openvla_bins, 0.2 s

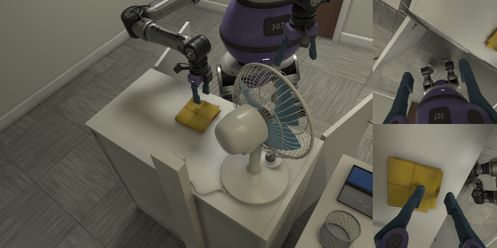R 57 -110 1095, 11 65 75, 57 -66 49, 45. L 348 -211 921, 13 65 75, -98 18 1, 100. Camera 1617, -13 -65 -75

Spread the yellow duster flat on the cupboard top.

131 132 139 127 130 128 117 128 128 128 128 128 128 255
